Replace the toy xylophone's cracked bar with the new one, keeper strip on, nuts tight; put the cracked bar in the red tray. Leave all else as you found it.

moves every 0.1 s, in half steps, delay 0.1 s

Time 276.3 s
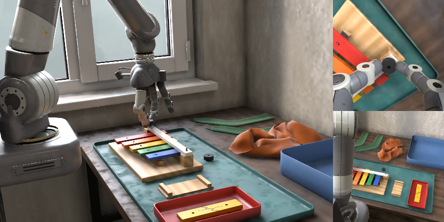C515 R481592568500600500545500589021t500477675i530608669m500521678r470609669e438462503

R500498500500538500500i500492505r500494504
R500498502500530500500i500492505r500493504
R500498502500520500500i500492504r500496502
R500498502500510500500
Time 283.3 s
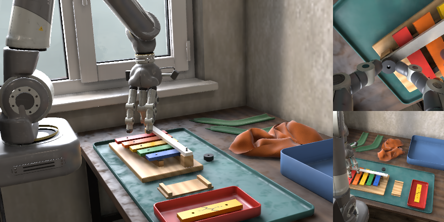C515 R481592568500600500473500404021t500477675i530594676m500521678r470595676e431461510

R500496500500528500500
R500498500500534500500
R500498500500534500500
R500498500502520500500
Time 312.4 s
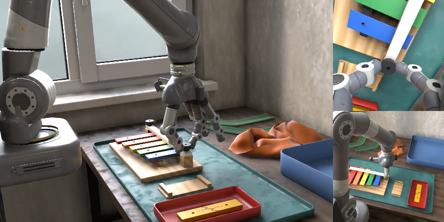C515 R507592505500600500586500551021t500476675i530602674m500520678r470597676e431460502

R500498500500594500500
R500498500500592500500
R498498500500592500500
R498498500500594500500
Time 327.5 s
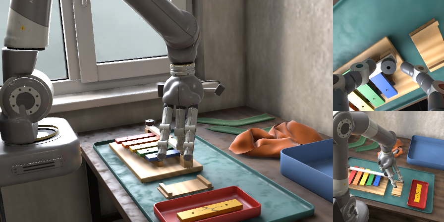C515 R507592505500600500493500400042t500466676i530623659m500532678r470624657e431460503

R500498500500406500500
R500500500500406500500
R500500500500404500500
R500500500500406500500
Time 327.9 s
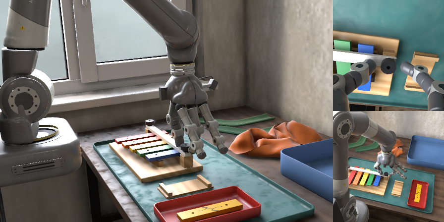C515 R507592505500600500562500421042t500466676i530623659m500532678r470624657e431460503

R500500500500406500500
R500500500500406502500
R500500498500406502500
R500500498500404500500
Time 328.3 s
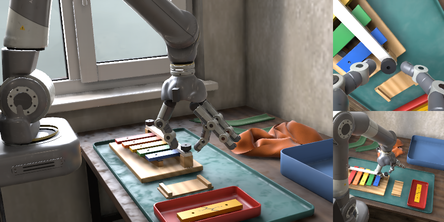C515 R507592505499600500598500482042t500466676i530623659m500532678r470624657e431460502

R500500500500404500500
R500500500500406500500
R500500500500406500500
R498498500500406500500
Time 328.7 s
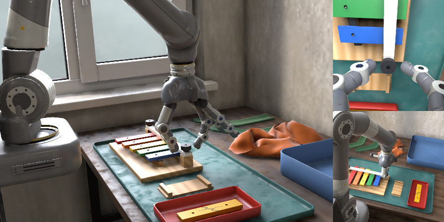C515 R508592505500600500589500545042t500466676i530623659m500532678r470624657e431460502

R498498500500406500500
R500500500500406500500
R502500500500406500500
R500500500500406500500
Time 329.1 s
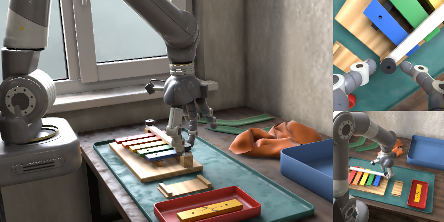C515 R508592505500600500528500596042t500466676i530623659m500532678r470624657e431460501

R500500500500406500500
R500500498500406500500
R502500500500406500500
R500500500500406500500
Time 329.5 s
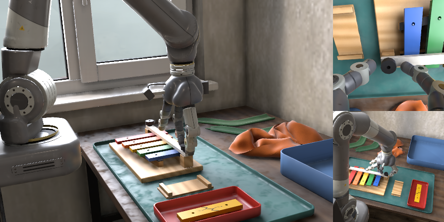C515 R508592505500600500465500594042t500466676i530623659m500532678r470624657e431460501

R500500500498406500500
R500500500498418500500
R500500500500436500500
R500500498500460500500
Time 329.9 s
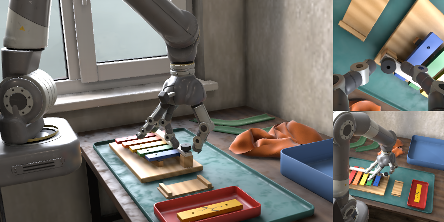C515 R507592505500600500412500548042t500466676i530623659m500532678r470624657e431460501

hold
R500500500500498500500
hold
Rt500501500m500499500
Rt500506500m500495500
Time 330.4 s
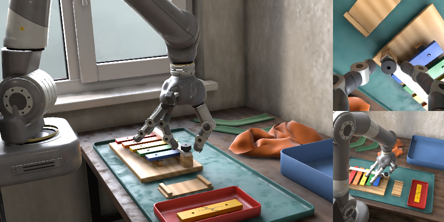C515 R507592505500600500409500542042t500466676i530623659m500532678r470624657e431460501

hold
Rt500506500m500495500
Rt500506500m500495500
Rt500506500m500495500
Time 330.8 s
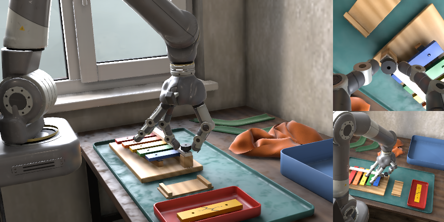C515 R507592505500600500409500542030t500473676i530623659m500526678r470624657e431460501

Rt500506500m500495500
Rt500506500m500495500
Rt500505498i500501499m500493497r500499501
Rt500511495i500498502m500482493r500495504
Rt500518492i500494505m500472487r500493506
R500500502500512500500t500519492i500491507m500471487r500493506
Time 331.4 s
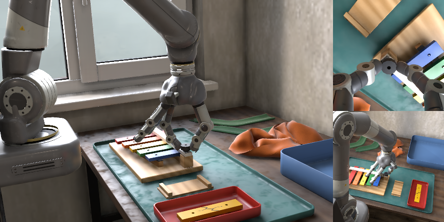C515 R507592505500600500409500542022t500477676i530621660m500522678r470622660e431460501

R498500502500532500500i500491507r500492506
R498498502500556500500i500494504r500492506
R500498502500580500500i500497502m500472488r500492506
R500500502500592500500r500492505
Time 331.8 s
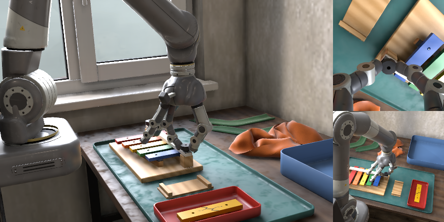C515 R507592505500600500422500562021t500477676i530609669m500521677r470613666e431460501

R500500502500594500500
R500498502500594500500
R500498502500594500500i500502499r500495503
R500498500500594500500r500494503
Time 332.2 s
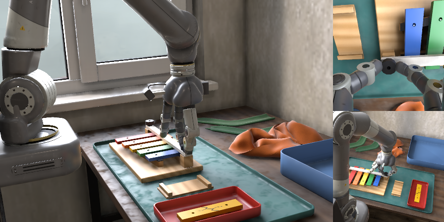C515 R508592505500600499490501600021t500477676i530606672m500521677r470605671e431460501

R500498500500592500500
R500498500500592498500
R500498500500594498500r500496502
R500498498500594500500
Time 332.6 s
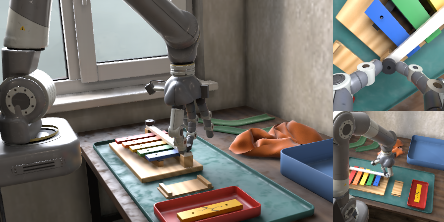C515 R507592505500600500558500582021t500478676i530608671m500522677r470599674e431460502

R502498498500594500500
R502498500500592500500
R500498500500592500500
R500498498500594500500
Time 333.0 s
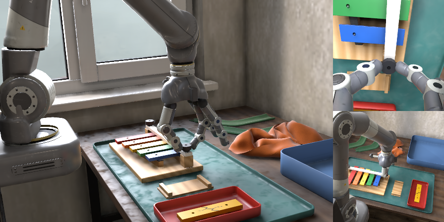C515 R507592505500600500595500532021t500477676i530608671m500521677r470597676e431460502

R500498498500594500500e498500494
R500498498500594500500
R500498498500594500500
R500498500500592500500
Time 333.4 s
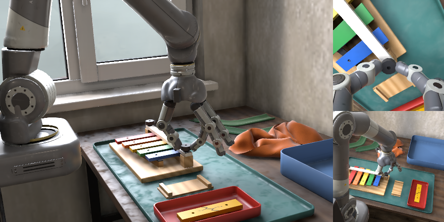C515 R507592505499600500588500453021t500477676i530608671m500522677r470596676e431460502

R500498500500592500500
R500498500500594500500
R498498500500594500500
R498498500500594500500
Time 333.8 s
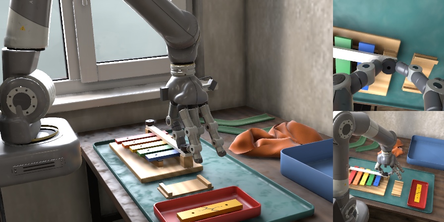C515 R507592505500600500535500406021t500478676i530608671m500522677r470596676e431460502

R498498500500594500500
R500498502500592500500
R500498502500592500500
R500498502500594500500
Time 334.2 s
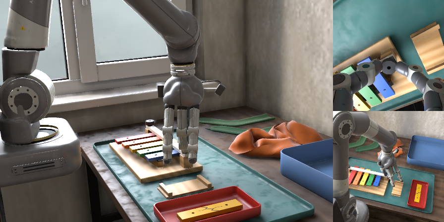C515 R507592505500600500465500406021t500478676i530608671m500522678r470596676e431460503

R498498502500594500500
R498498502500594500500
R498498502500594500500
R500498502500580500500
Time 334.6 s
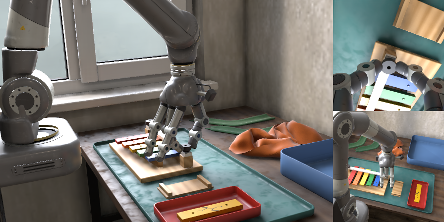C515 R507592505500600500412500453021t500478676i530608671m500522678r470596676e431460503

R500498502500560500500
R498498502500536500500
R498498502500514500500
hold
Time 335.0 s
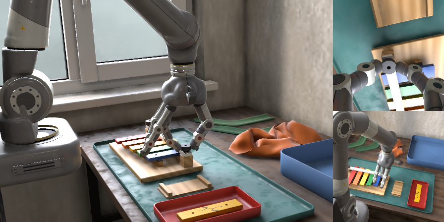C515 R507592505500600500400500491021t500478676i530608671m500522678r470596676e431460503

hold
Rt500513495m500480492r500499500
Rt500504499m500494498
Rt500499500m500501500r500501500
Rt500498500m500502500r500501500
Rt500497500m500503500
Rt500495500i500501499m500504500r500501499
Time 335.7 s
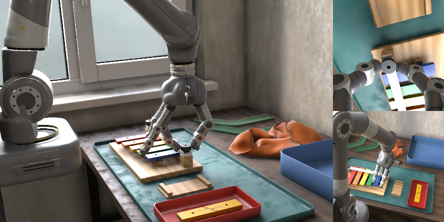C515 R507592505500600500400500491027t500475676i530608671m500524678r470597676e431460503

Rt500491500i500509494m500508500r500514492
Ri500509493m500506500r500520487
Rt500495500i500511492r500521486
Ri500510492r500515489
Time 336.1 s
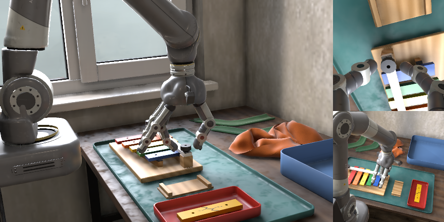C515 R507592506500600500400500491041t500467676i530616664m500531678r470614665e431460503

R500500498500496500500i500508493r500509493
R502500500500476500500r500505496
R502498500500454500500i500502498
R500498500500428500500r500502498
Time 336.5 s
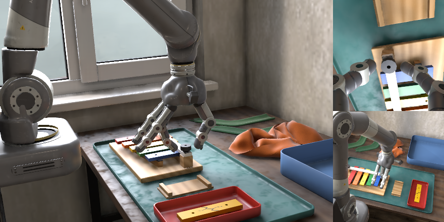C515 R507592505500600500402500478042t500466676i530621661m500531678r470623658e431460503

R498500500500410500500i500503497
R500502500500404500500i500505496
R500500500500404500500
R500500500500404500500i500504496
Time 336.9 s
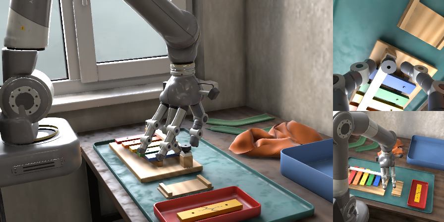C515 R507592505500600500446500416042t500466676i530624658m500531678r470624657e431460503

R500500500500404500500i500501499
R500500500500404500500
R500500500500404500500
R500500500502402500500
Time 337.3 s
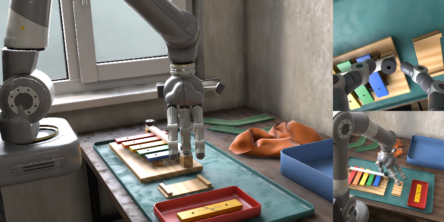C515 R507592505500600500517500401042t500466676i530625657m500531678r470624657e431460502

R500500500502402500500
R500500500500404500500
R500498500500404500500
R500498500500404500500
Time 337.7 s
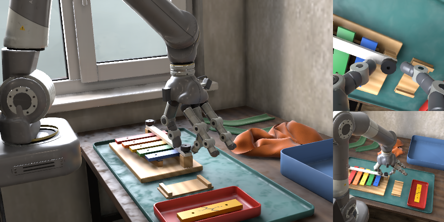C515 R507592505500600500580500440042t500466676i530625657m500531678r470624657e431460502

R500500500500404500500
R500502500500404500500
R500500500500404500500
R498500500500402500500
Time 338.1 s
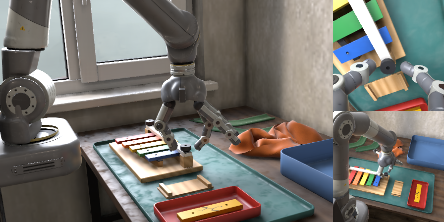C515 R507592505500600500600500509042t500466676i530625657m500531678r470624657e431460502

R500498500500402500500
R500498500500404500500
R500500500500404500500
R500502498500404500500
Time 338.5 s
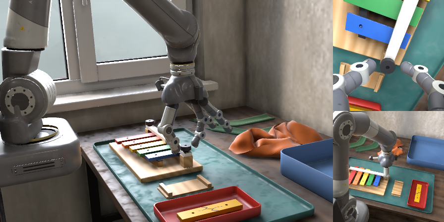C515 R507592505500600500573500568042t500466676i530625657m500531678r470624657e431460501

R500500498500404500500
R500500500500406500500
R500500500498424500500
R500500500498446500500
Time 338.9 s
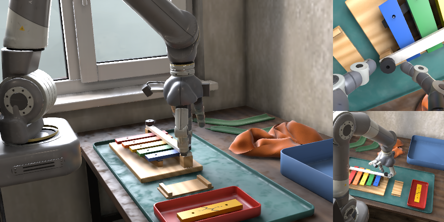C515 R508592505500600500504500600042t500466676i530625657m500531678r470624657e431460501

R500500500500470500500
hold
hold
Rt500505500m500496500
Rt500506500m500495500
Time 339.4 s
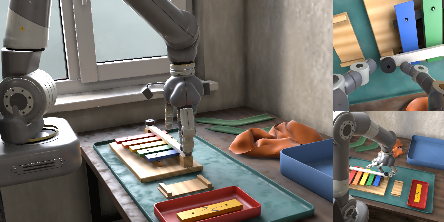C515 R508592505500600500491500600042t500466676i530625657m500531678r470624657e431460501

hold
Rt500506500m500495500
Rt500506500m500495500
Rt500506500
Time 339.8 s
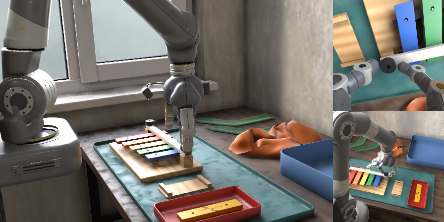C515 R508592505500600500491500600029t500473676i530625657m500525678r470624657e431460501

Rt500502500m500495500
Rt500500499m500499500
Rt500508497i500497502m500490496r500498502
Rt500515494i500494505m500480492r500494505
R500500500500502500500t500521492i500493506m500472488r500493506
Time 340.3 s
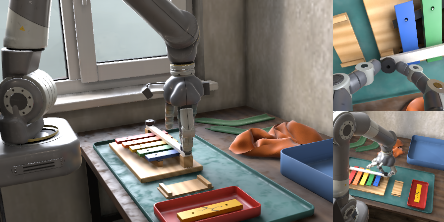C515 R508592505500600500491500600023t500476676i530623659m500522678r470624658e431460501

R500498500500518500500i500492506r500492506
R500498500500540500500i500492506r500492506
R500498500500564500500i500492506r500492506
R500498500500582500500i500492505r500492505
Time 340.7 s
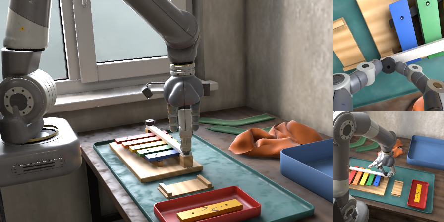C515 R508592505500600500513500599021t500477675i530614666m500521677r470614665e431460501

R500498500500590500500i500492505r500492505
R500498500500590500500i500492505r500492505
R500498500500590500500i500492505r500492505
R500498500500590500500i500492504r500492504
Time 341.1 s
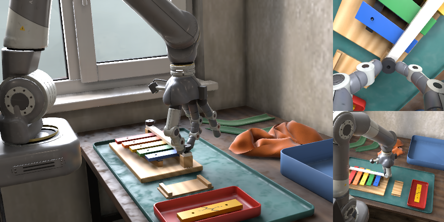C515 R507592505500600500572500569021t500477675i530604672m500521677r470605671e431460501

R500498500500590500500i500495502r500493504
R500498502500588500500i500497501r500494503
R500498502500572500500i500496501
R500498500500550500500
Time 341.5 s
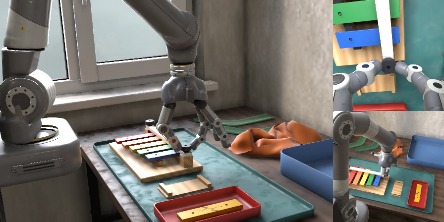C515 R507592505500600500599500516021t500477675i530598675m500521677r470597675e431460502

R500498500500526500500
hold
hold
hold
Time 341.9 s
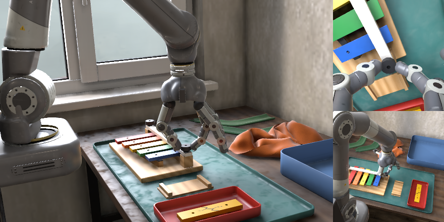C515 R507592505500600500600500492021t500477675i530594676m500521677r470595676e431460502

R500498500500500500500
R500498500500514500500
R500498502500538500500
R500500502500556500500
R500500500500560500500
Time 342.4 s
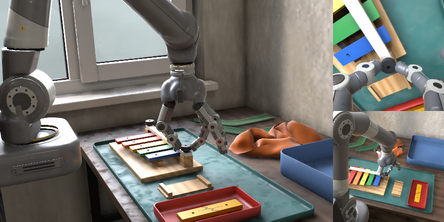C515 R507592505500600500596500473021t500477675i530594676m500521677r470595676e431460502

R500498500500560500500
R500498500500560500500
R500500500500546500500
R500500500500522500500
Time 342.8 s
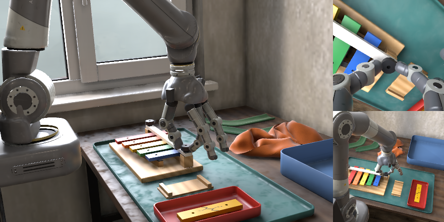C515 R507592505500600500575500434021t500477675i530594676m500521677r470595676e431460502

hold
hold
R500498500500526500500
R500498500500552500500
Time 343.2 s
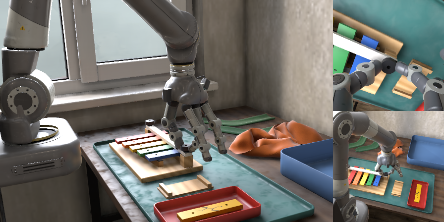C515 R507592505500600500569500428021t500477675i530594676m500521677r470595676e431460502

R500498500500560500500
R500498500500560500500
R502498498500560500500
R502498498500556500500
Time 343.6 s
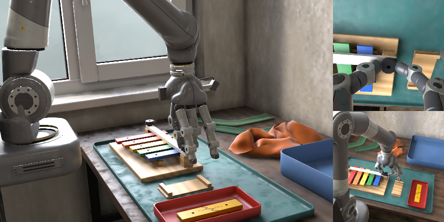C515 R507592505500600500530500405021t500477675i530594676m500521677r470595676e431460503

R500498498500534500500
R500498498500512500500
hold
hold
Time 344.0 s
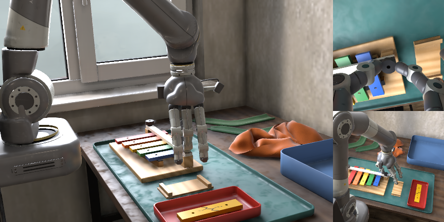C515 R507592505500600500509500400021t500477675i530594676m500521677r470595676e431460503

R502498498500512500500
R502498498500526500500
R502498498500530500500
R502498498500530498500
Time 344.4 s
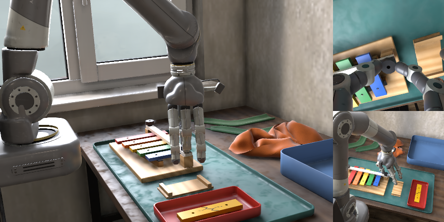C515 R507592505500600500497500400021t500477675i530594676m500521677r470595676e431460503

R500498498500532498500
R500498498500530500500
R502498500500518500500
hold
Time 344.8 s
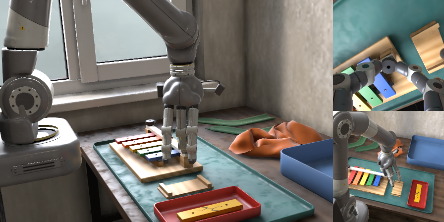C515 R507592505500600500476500403021t500477675i530594676m500521677r470595676e431460503

R500498500
hold
R500498500502504500500
R500498500502512500500
R500498500500522500500
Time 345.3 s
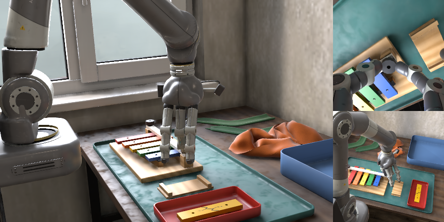C515 R507592505500600500473500404021t500477675i530594676m500521677r470595676e431460503

R500498500500528500500
R500500500500528500500
R500500500500518500500
hold
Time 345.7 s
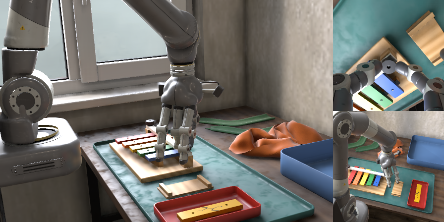C515 R507592505500600500457500410021t500477675i530594676m500522677r470595676e431460503

hold
Rt500514495m500478491
Rt500505499m500492498
Rt500499500m500501500
Rt500498500m500502500
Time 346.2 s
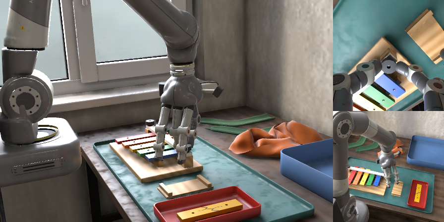C515 R507592505500600500456500410024t500476676i530594676m500523678r470595676e431460503

Rt500497500m500503500
Rt500496500m500503500
Rt500491500i500514493m500508500r500514492
Rt500493500i500517491m500506500r500519489
Ri500521488r500523485
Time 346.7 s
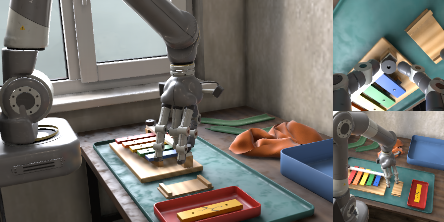C515 R507592505500600500455500411036t500470676i530601673m500529678r470602673e431460503

Ri500514490r500517488
R500498500t500498500i500512491m500501500r500511492
R500490500500498500500i500509493r500506495
R500480498500496500500t500497500i500505496m500503500
